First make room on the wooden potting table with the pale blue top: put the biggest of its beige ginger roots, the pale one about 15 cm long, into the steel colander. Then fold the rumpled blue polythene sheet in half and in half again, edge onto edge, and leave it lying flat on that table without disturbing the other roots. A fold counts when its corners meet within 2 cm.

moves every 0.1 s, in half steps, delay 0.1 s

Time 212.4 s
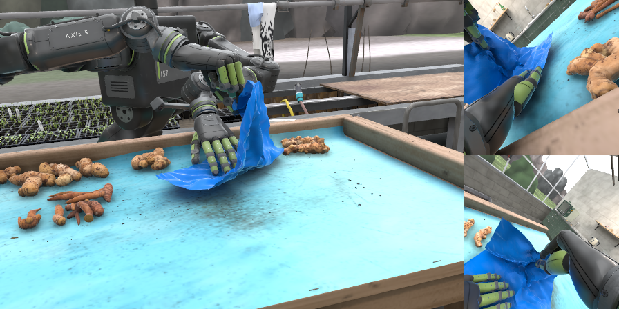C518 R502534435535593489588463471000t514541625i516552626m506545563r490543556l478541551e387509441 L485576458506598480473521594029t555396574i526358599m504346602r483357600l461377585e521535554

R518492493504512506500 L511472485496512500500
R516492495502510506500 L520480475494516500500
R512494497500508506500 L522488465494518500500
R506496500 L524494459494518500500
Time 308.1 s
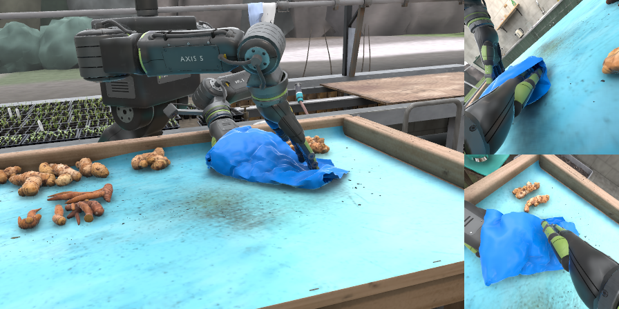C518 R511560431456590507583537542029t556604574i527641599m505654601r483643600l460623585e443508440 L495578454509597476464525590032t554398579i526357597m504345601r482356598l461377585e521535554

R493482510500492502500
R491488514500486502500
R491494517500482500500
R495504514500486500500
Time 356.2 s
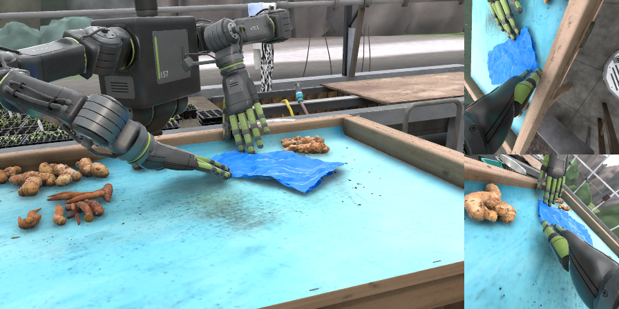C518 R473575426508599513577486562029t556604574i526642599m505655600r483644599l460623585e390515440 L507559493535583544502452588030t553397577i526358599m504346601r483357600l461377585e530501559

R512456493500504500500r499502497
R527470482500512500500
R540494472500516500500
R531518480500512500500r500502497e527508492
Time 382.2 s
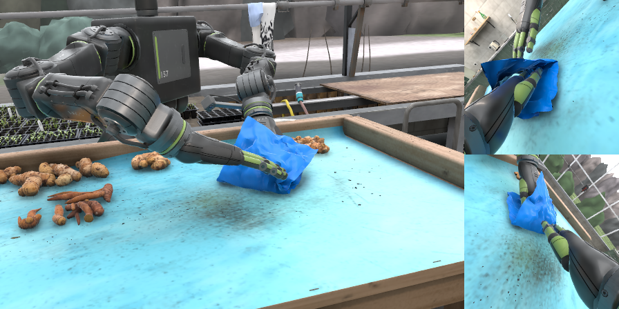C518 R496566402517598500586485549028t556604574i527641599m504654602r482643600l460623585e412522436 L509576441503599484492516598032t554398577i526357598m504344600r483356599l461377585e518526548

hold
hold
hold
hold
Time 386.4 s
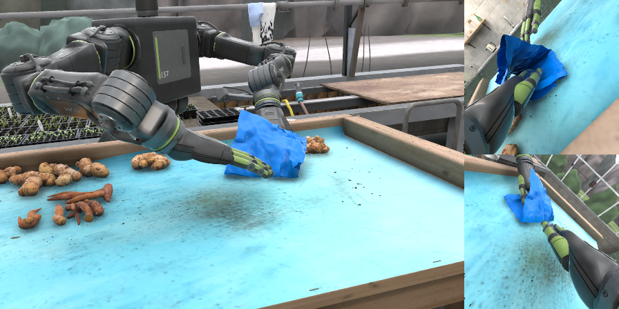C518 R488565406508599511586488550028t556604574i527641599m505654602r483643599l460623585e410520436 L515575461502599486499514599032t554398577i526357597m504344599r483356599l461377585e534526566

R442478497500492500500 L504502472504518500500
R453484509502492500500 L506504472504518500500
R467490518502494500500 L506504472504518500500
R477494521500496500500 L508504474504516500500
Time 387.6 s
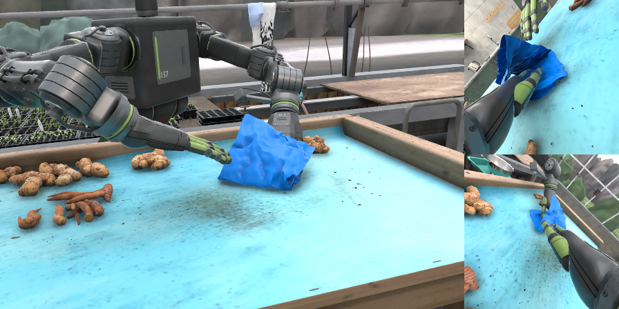C518 R473560407508599513582486556028t556604574i527641599m505654602r483643600l460623585e399517438 L518575448498599486523514596032t554398577i526357597m504344599r483356599l461377585e523527553

R520506529498496500500
R522508533
R522512533498496498500
R516516531
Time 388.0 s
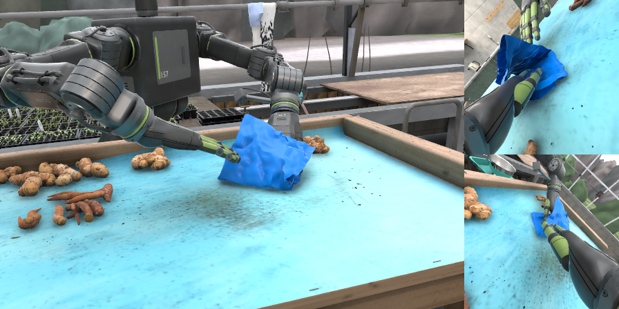C518 R477562413508599512580487558028t556604574i527641599m505654602r483643600l460623585e399517438 L518575448498599486523514596032t554398577i526357597m504344599r483356598l461377585e523527553

R512518527
R509520521 L498504504
R507522518
R505524516e496498502
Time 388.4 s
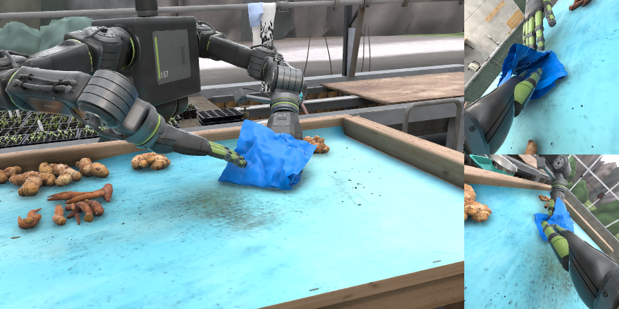C518 R480567418508599512580486559028t556604574i527641599m505654602r483643600l460623585e398518438 L518575448498599486523514596032t554398577i526357597m504344599r483356598l461377585e523527553

R503522512
R502520508
R500518506
R500516504
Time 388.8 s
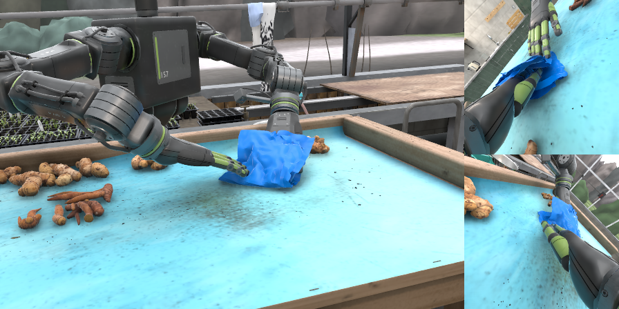C518 R481572420509599512580486559029t556604574i527641599m505654602r483644599l460623585e397518438 L518575448498599486523514596032t554398577i526357597m504344599r483356598l461377585e523527553

hold
hold
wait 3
R498500498
R494502494
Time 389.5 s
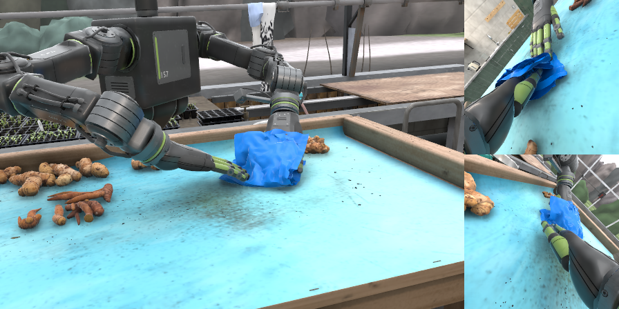C518 R481574420509599512579486559029t556604574i527642599m505654601r482644599l460623585e397519438 L518575448498599486523514596032t554398577i526357597m504344599r483356598l461377585e523527553

R493502490
R491500487
R491500487
R491498487
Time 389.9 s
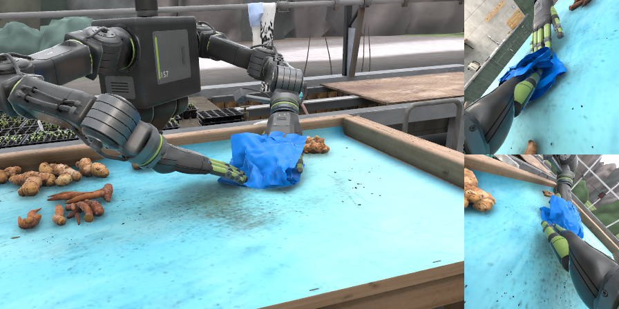C518 R479574418509599512579485559029t556604574i527642599m505654601r483644599l460623585e398519438 L518575448498599486523514596032t554398577i526357597m504344599r483356598l461377585e523527553

R491498487
R491498487
R493498490
R492498492
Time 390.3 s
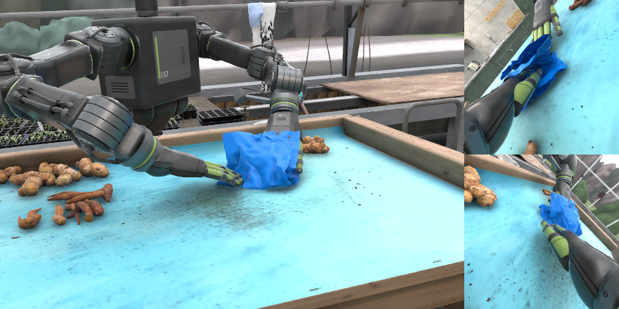C518 R478574415509599512579486559029t556604574i527642599m505654601r483644599l460623585e399520438 L518575448499599486523514596032t554398577i526357597m504344599r483356598l461377585e523527553

hold
hold
hold
hold
R500502502498500500500
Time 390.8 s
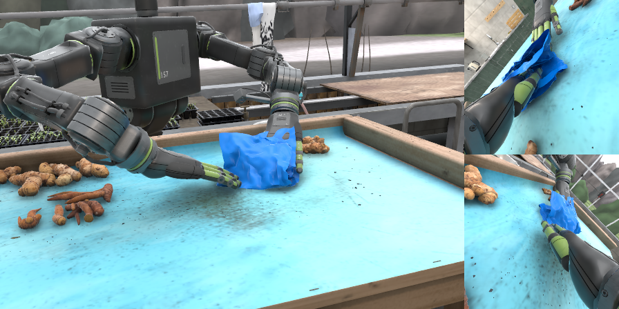C518 R477574413509599512579486559029t556604574i527642599m505654601r483644599l460623585e399520438 L518575448499599486523514596032t554398577i526357597m504344599r483356598l461377585e523527553

R502504502496500498500
R502506502494500498500
R500506504
R500504504498502500500 L500500508
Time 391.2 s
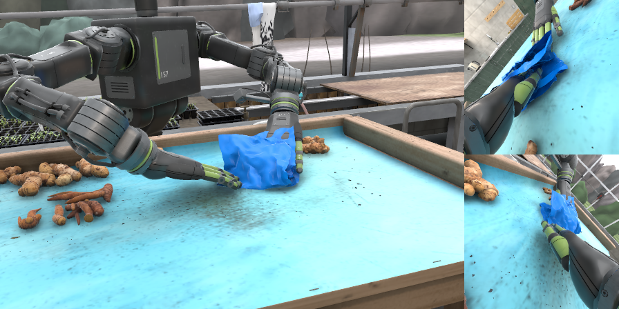C518 R477575413511599510579485560029t556604574i527642598m505655601r483644599l460623585e398520438 L518575448499599486523514596032t554398577i526357597m504344599r483356598l461377585e523527553

L501494512
R500502502498500502500 L505492518
L507490522504500498500
L506490528504500498500e519486515
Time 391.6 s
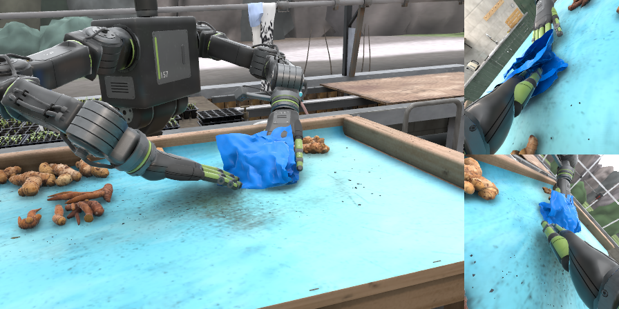C518 R477575413512599509579485559030t556604574i527643598m505655600r482644599l460623585e397519438 L519574450499599488523512597031t554398577i526358598m504345601r483357599l461377585e525527555

L506492532
L508494533504500500500
L508496533504500500500
L506494528
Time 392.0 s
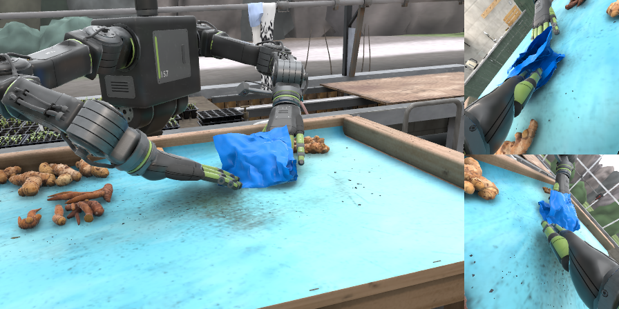C518 R477575413512599509579485559030t556604574i527643598m505655600r482644599l460623585e397519438 L520573457499600490523510597031t554398577i526358599m504346601r483357599l461377585e530525560

L505494522502500500500
L501496512
L500498506
hold
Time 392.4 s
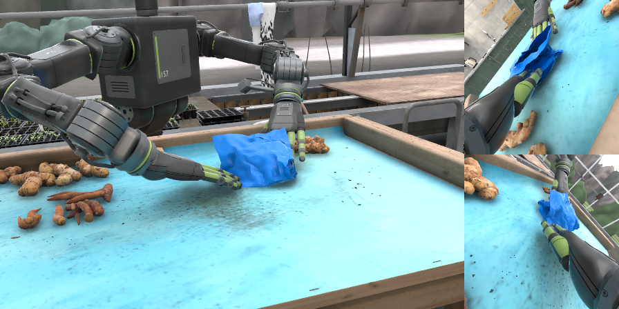C518 R477575413512599509579485559030t556604574i527643598m505655600r482644599l460623585e397519438 L521573460499600491523509597031t554398577i526358599m504346601r483357600l461377585e533525563

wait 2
L508496506502500498500
L517492509504500498500
L525488510504500498500
L529488512506500498500
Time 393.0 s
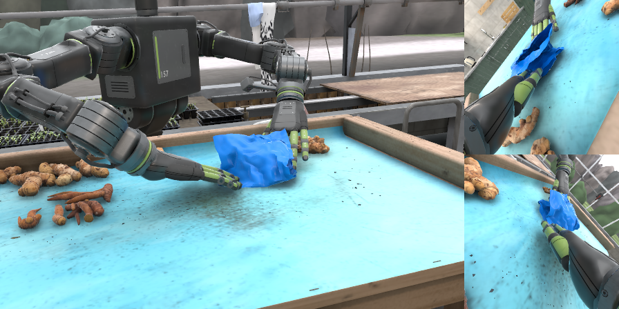C518 R477575413512599509579485559030t556604574i527643598m505655600r482644599l460623585e397519438 L524572461500600493523507597031t554398577i526358599m504346602r483357600l461377585e533524563

L531488514506500498500
L531488514506500498500
L531484514506500498500
L529482516508500498500
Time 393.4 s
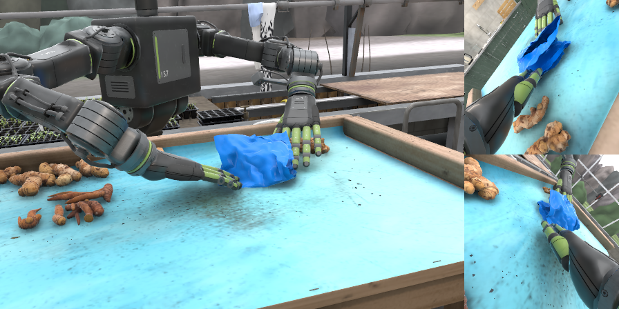C518 R477575413512599509579485559030t556604574i527643598m505655600r482644599l460623585e397519438 L531570464501600498523502597031t554398577i526358599m504346602r483357600l461377585e534522564

L529478516510500497500
L527478518510500497500
L525476518510500497500
L527476518512500497500
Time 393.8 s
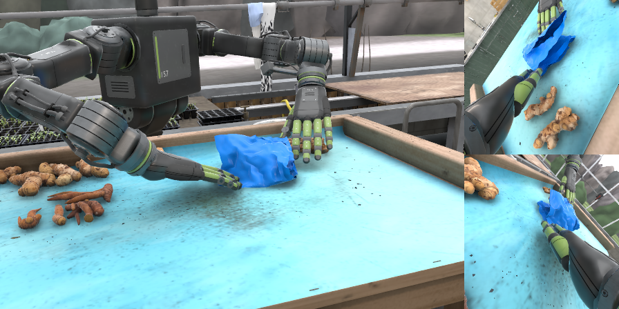C518 R477575413512599509579485559030t556604574i527643598m505655600r482644599l460623585e397519438 L537566467503600505523495597031t554398577i526358599m504346602r483357600l461377585e534519563

L523480515510500499500
L517484511506500498500
L510490509504500498500
hold
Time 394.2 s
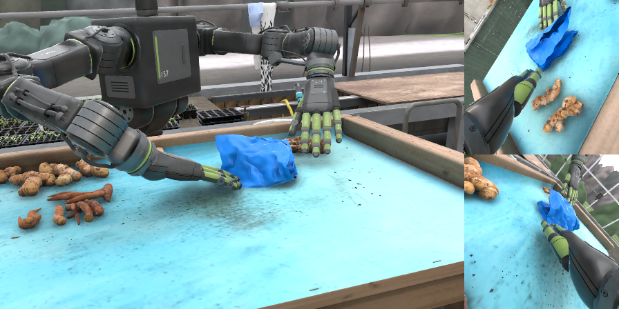C518 R477575413512599509579485559030t556604574i527643598m505655600r482644599l460623585e397519438 L542562470504599511523488597031t554398577i526358599m504346602r483357600l461377585e533515561

hold
hold
hold
hold
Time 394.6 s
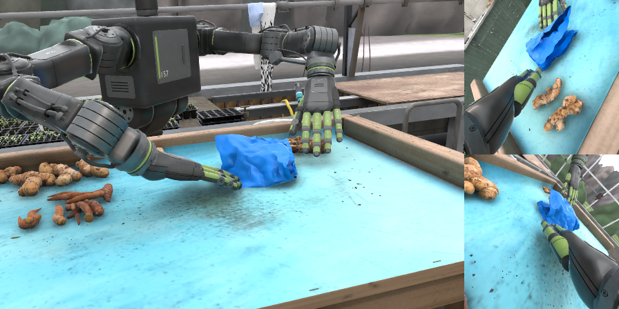C518 R477575413512599509579485559030t556604574i527643598m505655600r482644599l460623585e397519438 L542562470505599512523487596031t554398577i526358599m504346602r483357600l461377585e533515561

hold
hold
hold
hold
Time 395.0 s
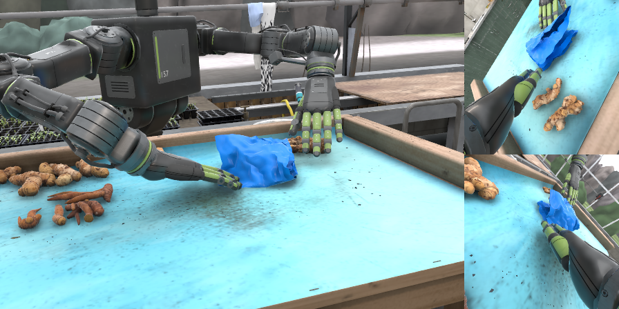C518 R477575413512599509579485559030t556604574i527643598m505655600r482644599l460623585e397519438 L542562470505599512523487596031t554398577i526358599m504346602r483357600l461377585e533515561

hold
R498490502
R498480500498502502500
R496464496498506502500
R498452494500508500500
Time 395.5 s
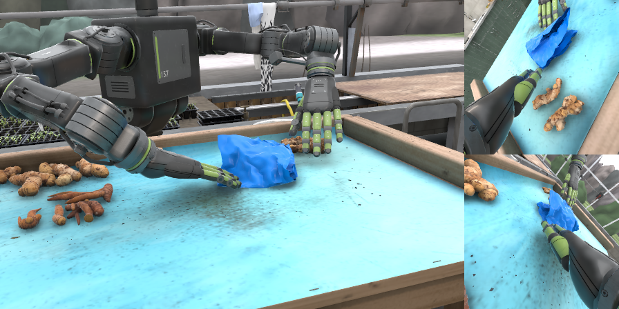C518 R477574413511599509580486559029t556604574i527642599m505654601r482643599l460623585e397519439 L542562470505599512523487596031t554398577i526358599m504346602r483357600l461377585e533515561

R507448486498514500500
R521452479496522498500
R537460476494528498500
R549466479494532498500
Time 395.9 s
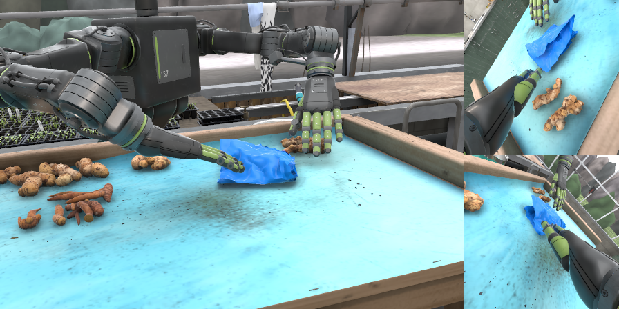C518 R479564409512599506585486550029t556604574i527641599m505654602r482643599l460623585e396516439 L542562470505599512523487596031t554398577i526358599m504346602r483357600l461377585e533515561

R559472485494532496500
R566478494494532496500
R572488502494530496500
R576494508494528496500
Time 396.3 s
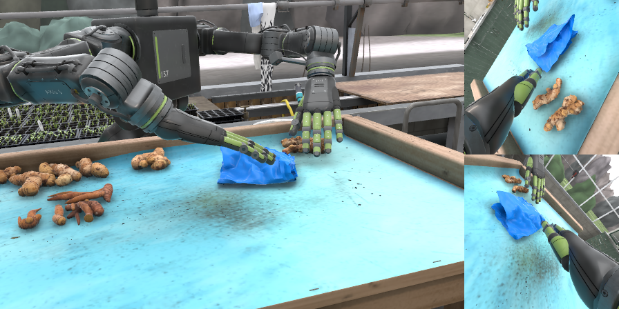C518 R492559405515599499595486529029t556604574i527641599m505654602r482643599l460623585e400517438 L542562470505599512523487596031t554398577i526358599m504346602r483357600l461377585e533515561

R573498512494524498500
R565498512494522498500e534498494
R547498511496516498500
R530496508498510498500
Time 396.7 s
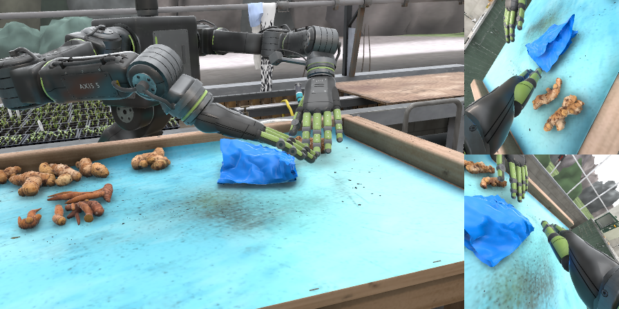C518 R507559407515599493598485511029t556604574i527641599m505654602r482643599l460623585e407517436 L542562470505599512523487596031t554398577i526358599m504346602r483357600l461377585e533515561

R514498507498506498500
hold
R498498502
hold
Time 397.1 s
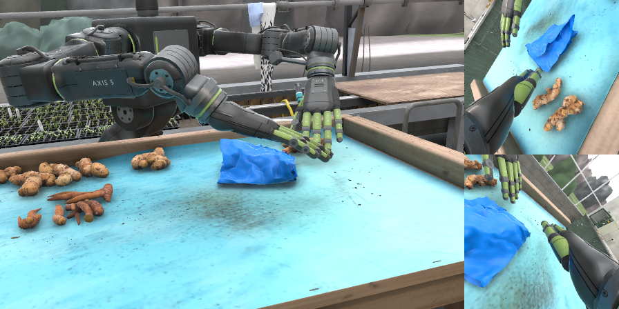C518 R511559408516598491599484506029t556604574i527641599m505654602r482643599l460623585e409517436 L542562470505599512523487596031t554398577i526358599m504346602r483357600l461377585e533515561

R498496502500498500500 L498498504
R490496499500496500500 L492494506500496498500
R480494495502492502500 L482490507500492496500e506486504
R465488490502484502500 L463482510502488492500e509472513
